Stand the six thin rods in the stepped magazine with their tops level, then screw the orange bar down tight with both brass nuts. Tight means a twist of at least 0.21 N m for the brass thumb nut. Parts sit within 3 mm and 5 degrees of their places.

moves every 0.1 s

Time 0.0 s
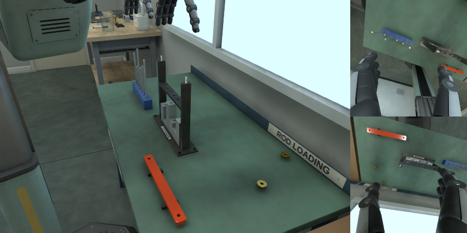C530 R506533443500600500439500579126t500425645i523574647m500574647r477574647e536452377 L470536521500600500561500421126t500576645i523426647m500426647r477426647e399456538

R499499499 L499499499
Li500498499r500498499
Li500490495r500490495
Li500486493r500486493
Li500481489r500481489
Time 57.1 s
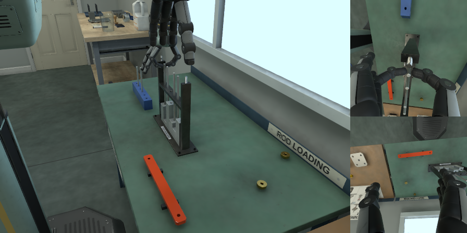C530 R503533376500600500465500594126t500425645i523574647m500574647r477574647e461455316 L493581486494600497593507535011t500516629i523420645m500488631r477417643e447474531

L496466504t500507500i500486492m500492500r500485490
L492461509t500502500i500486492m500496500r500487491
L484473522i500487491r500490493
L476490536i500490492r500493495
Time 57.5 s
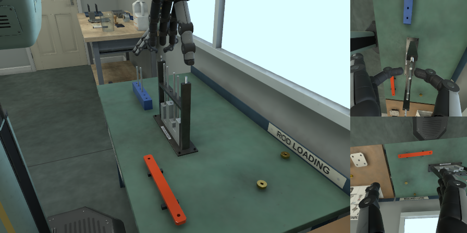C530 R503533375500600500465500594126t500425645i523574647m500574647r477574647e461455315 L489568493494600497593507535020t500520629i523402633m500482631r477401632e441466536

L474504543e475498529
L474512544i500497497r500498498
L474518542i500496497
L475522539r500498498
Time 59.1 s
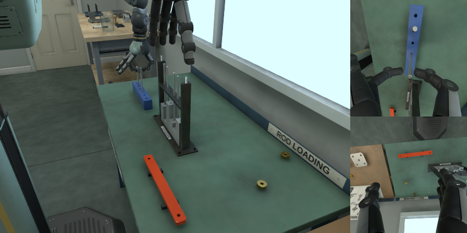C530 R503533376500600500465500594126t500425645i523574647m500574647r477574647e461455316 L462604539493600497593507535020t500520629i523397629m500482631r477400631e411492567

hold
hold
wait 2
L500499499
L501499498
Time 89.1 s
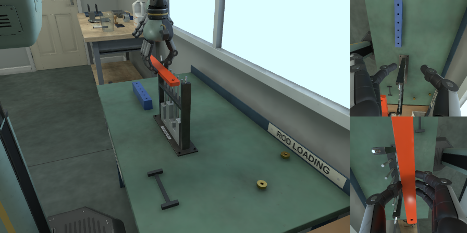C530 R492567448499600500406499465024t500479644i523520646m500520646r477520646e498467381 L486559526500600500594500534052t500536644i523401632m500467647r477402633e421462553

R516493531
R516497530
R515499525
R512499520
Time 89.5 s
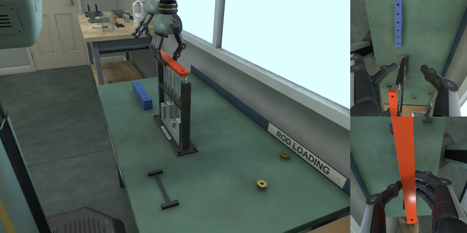C530 R499566462499600500407499464024t500479644i523520646m500520646r477520646e497467393 L486559527500600500594500534052t500536644i523401632m500467647r477402633e421462553

R506499510
R501498502
hold
R499498498
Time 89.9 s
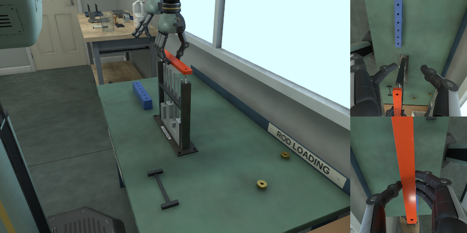C530 R501566465499600500407499464024t500479644i523520646m500520646r477520646e496468395 L486559527500600500594500534052t500536644i523401632m500467647r477402633e421462553

hold
hold
hold
R499499498
hold
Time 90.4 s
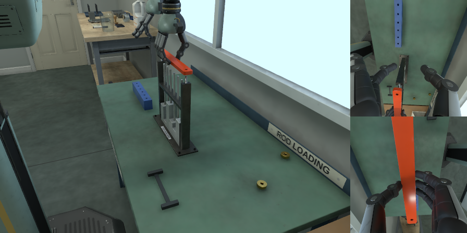C530 R501566465500600500407500464024t500479644i523520646m500520646r477520646e496468395 L486559527500600500594500534052t500536644i523401632m500467647r477402633e421462553

hold
hold
R499500499t500527487i500484494m500484494r500484494
R499502499499501500500
R499503498
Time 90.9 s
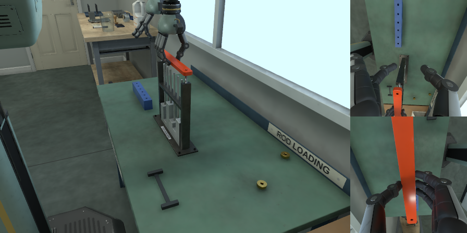C530 R501567464500600499406499465024t500479644i523520646m500520646r477520646e496468396 L486559526500600500594500534052t500536644i523401632m500467647r477402633e421462553

R499503498
R499504498
R499504498 L499499498
R499505498
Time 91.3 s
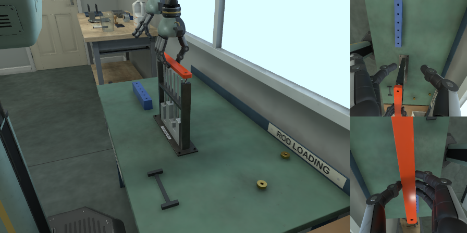C530 R501569464499600499406499465024t500479644i523520646m500520646r477520646e497470396 L486559526500600500594500534052t500536644i523401632m500467647r477402633e421462553

R499505499
R499506499
R499507499
R499507498
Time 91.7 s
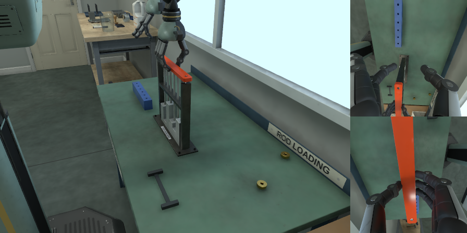C530 R501572464500600499406499465024t500479644i523520646m500520646r477520646e497472396 L486559526500600500594500534052t500536644i523401632m500467647r477402633e421462553

R500506498
R500503499
R499500499
hold
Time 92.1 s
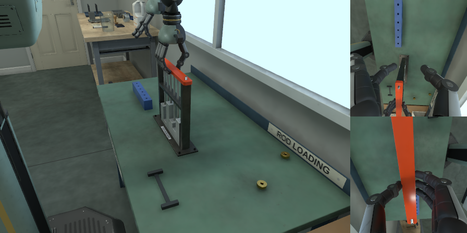C530 R501574464499600499406499465024t500479644i523520646m500520646r477520646e498473397 L486559526500600500594500534052t500536644i523401632m500467647r477402633e421462553

hold
R499500499t500523491i500489497r500489497
Rt500513497i500498501m500493499r500498501
Rt500493505i500531505m500512504r500522506
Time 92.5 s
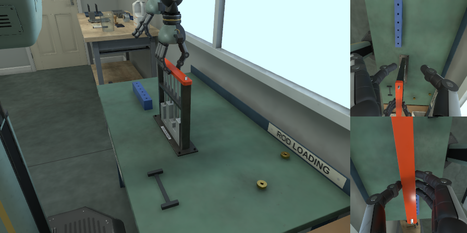C530 R501574464499600499406499465025t500478645i523522648m500521647r477522648e498473397 L486559526500600500594500534052t500536644i523401632m500467647r477402633e421462553

Rt500464506i500560497m500536505r500559497
Rt500453502i500566487m500542501r500568487
Rt500456496i500545484m500540496r500552482
Rt500472494r500530483
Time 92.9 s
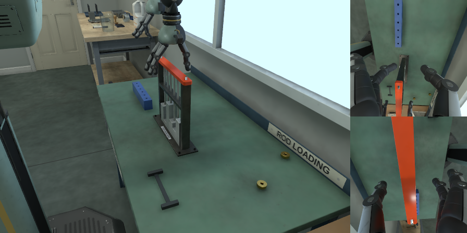C530 R501574464499600499406499465114t500435649i523590639m500567649r477591638e498473397 L486559526500600500594500534052t500536644i523401632m500467647r477402633e421462553

Rt500488496i500513491r500515489
Rt500493497i500510492r500508493
R500497499t500498498i500508493m500500499
R499486499t500502498i500505496m500496499
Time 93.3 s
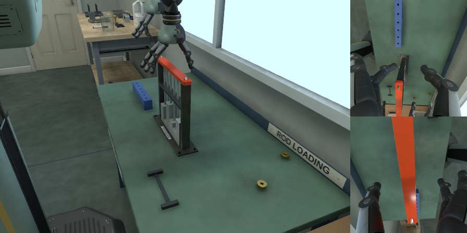C530 R501574464499600499406499465126t500427646i523601630m500572647r477602629e498473397 L486559526500600500594500534052t500536644i523401632m500467647r477402633e421462553

R499473498t500506499m500492499e495483498
R499468498t500509499m500491499
R499471498t500510500m500490500
R499483499t500509500m500490500
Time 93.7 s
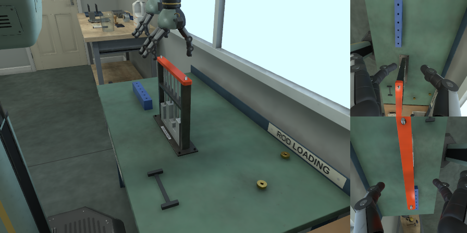C530 R501561464500600499406500465105t500437645i523603629m500560646r477602629e495465395 L486559526500600500594500534052t500536644i523401632m500467647r477402633e421463553

R499494499t500507500m500490500
Rt500506500m500489500
Rt500506499m500489500
Rt500507499m500489500
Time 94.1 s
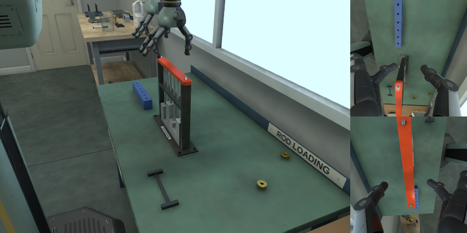C530 R501561464499600499406499465085t500445645i523603629m500547646r477602629e495465395 L486559526500600500594500534052t500536644i523401632m500467647r477402633e421463553

Rt500508499m500489500
Rt500508500m500489500 B505497493
Rt500509500m500495500 B513491481
Rt500509500m500495500 B522484468
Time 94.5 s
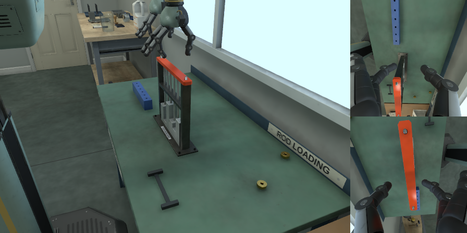C530 R505560459500600499405500469066t500454645i523603629m500537646r477602629e497465391 L493559522500600499595500531052t500536644i523401632m500467647r477402633e428463551

Rt500509500 B530478457
Rt500509500 B537472446
Rt500505500 B542469439
Rt500504500 B545466435
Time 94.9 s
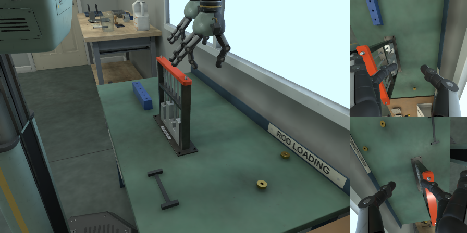C530 R531561430499600499401499485055t500462645i523603629m500534647r477602629e509465367 L529559494499600500599501514052t500536644i523401632m500467647r477402633e465463536

Rt500504500i500499501m500493499r500500501 B545466434
Rt500501500i500500501m500499500 B544465433
Rt500501500m500501500 B542468437
Rr500499500 B538471443
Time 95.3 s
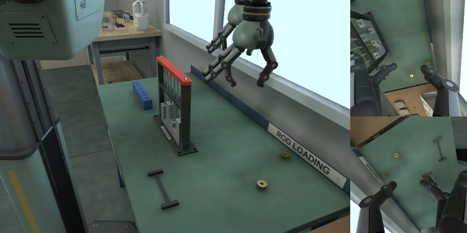C530 R550561393499600499400499504051t500464645i523602630m500533646r477602629e517465335 L561559456500600500600500495052t500536644i523401632m500467647r477402633e507462510

B532476452
Ri500501499r500501499 B525482463
B516489477
B507495489
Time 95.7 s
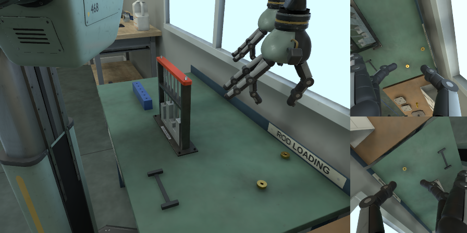C530 R558561372499600500401499514052t500464645i523601630m500533646r477603628e519465315 L574559434499600501599501485052t500536644i523401632m500467647r477402633e529462491

hold
hold
hold
hold
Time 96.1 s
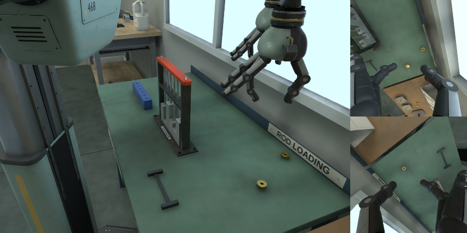C530 R556561374499600499401499514052t500464645i523601630m500533646r477603629e519465315 L573559436500600500599500485052t500536644i523401632m500467647r477402633e529462490

hold
hold
hold
hold
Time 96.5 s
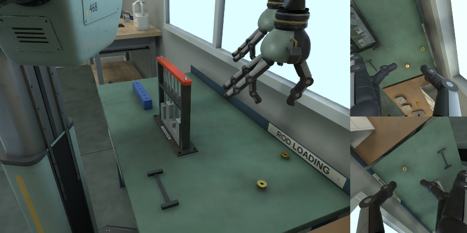C530 R557561373499600500401499514052t500464645i523601630m500533646r477603629e519465315 L574559435500600500599500485052t500536644i523401632m500467647r477402633e530463490

hold
R499509500500496500500 L500512499500494500500
R501520500500491500500 L502525498499488500500
R502524501500489500500 L503532498498484500500
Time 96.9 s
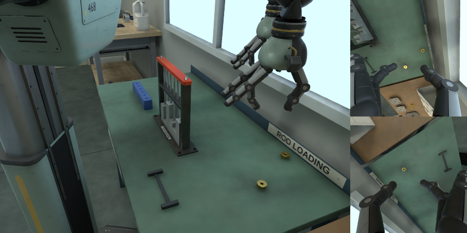C530 R557567373499600499400499506052t500464645i523601630m500533646r477603629e520467316 L574566435500600499600500497052t500536644i523401632m500467647r477402633e531466490

R502522502500488500500 L504530498498482500500
R500522501500487500500 L503527499499482499500
R499523502501486499500 L501525499499482499500
R499522500501485499500 L501524498498482499500
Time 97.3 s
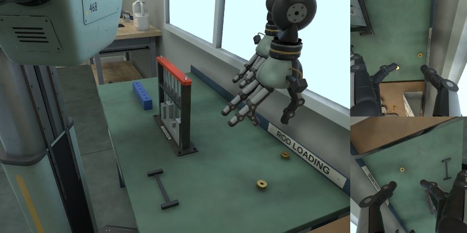C530 R558577374499600499401499486052t500464645i523601630m500533646r477603629e522472318 L576578434500600497597500524052t500536644i523401632m500467647r477402633e534475490

R500522500500484500500 L501524497498482499500
R500523500500483500500 L501524498499482499500e505516497
R500523501500483499500 L502523498499483499500e505516496
R500523501500483499500 L502522498499483499500e504515497
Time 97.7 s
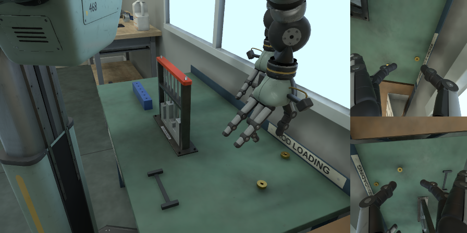C530 R559587375500600499408499461052t500464645i523601630m500533646r477603629e524477321 L578589434502600495587500549052t500536644i523401632m500467647r477402633e536482490

R501523500501483500500 L501522498498482499500
R500523500501483500500 L502521498498482499500
R500523500500482499500 L504520498499483498500
R500523501500482499500 L505520497499483498500
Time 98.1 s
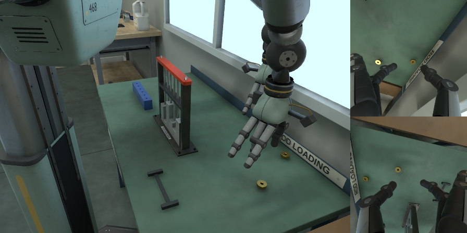C530 R560598375500600499422499438052t500464645i523601631m500533646r477603629e526482324 L579599433506600494571500571052t500536644i523401632m500467647r477402633e537489489

R499523501500482500500 L505521496499482499500
R500523502501482500500 L505522496499482499500
R501523503501483500500e503519507 L506521495499482498500
R501522503500484499500e503520507 L508520494499482498500
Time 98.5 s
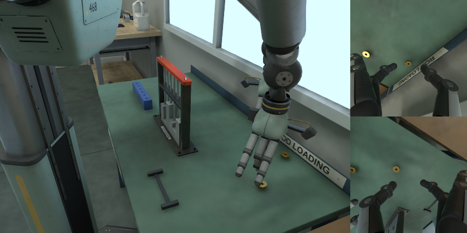C530 R561608377500600500441500419052t500464645i523601631m500533646r477603629e527488328 L583609431509599495548500588052t500536644i523401632m500467647r477402633e538497487

R501522504500484499500e502523508 L511520493500482498500
R502522504500484500500 L513520492500483498500
R503522505500484500500e501521513 L514520491499483498500
R505519507500485499500e500521512 L516520490499482498500
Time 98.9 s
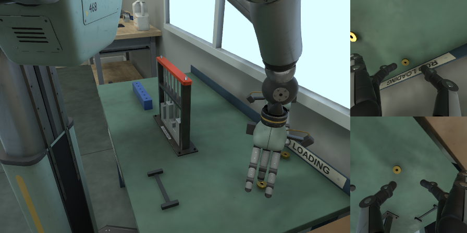C530 R562618379500600499462499407052t500464645i523601630m500533646r477603629e528496332 L589618428512599497523500597052t500536644i523401632m500467647r477402633e540505480

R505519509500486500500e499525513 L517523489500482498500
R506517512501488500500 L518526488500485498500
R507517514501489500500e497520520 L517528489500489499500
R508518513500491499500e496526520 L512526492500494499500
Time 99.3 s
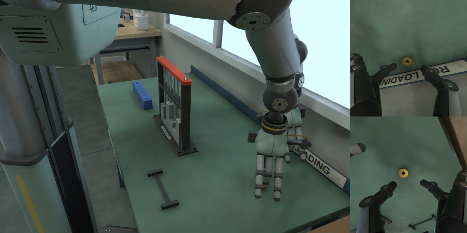C530 R566626385500600500480500402052t500464645i523601631m500533646r477603629e527506339 L597630423514599499503500600052t500536644i523401632m500467647r477402633e541515467

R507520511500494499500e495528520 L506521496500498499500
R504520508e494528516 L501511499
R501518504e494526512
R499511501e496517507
